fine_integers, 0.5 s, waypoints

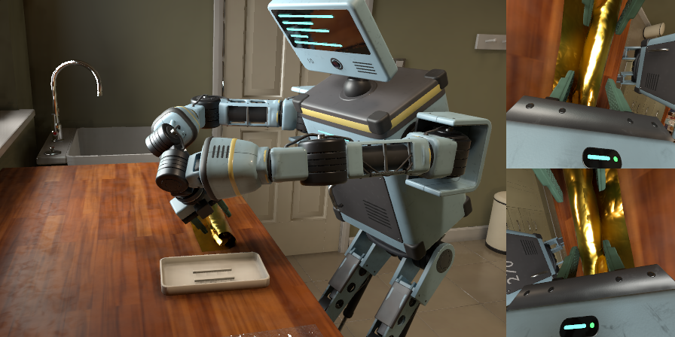R 486 -124 37, -38 55 -75, 79 -23 -56, 44. L 517 -26 37, -61 -27 -75, -80 23 56, 59. Camera 1014 936 495, -51 -81 -29, -85 52 4
48571,-12430,3659,-20246,-13187,232,4399,51708,-2594,3721,15925,-18421,-2688,5859

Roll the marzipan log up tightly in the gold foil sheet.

48658,-12479,4389,-20839,-14055,-857,5831,51721,-2557,4356,16160,-19315,-1380,6146
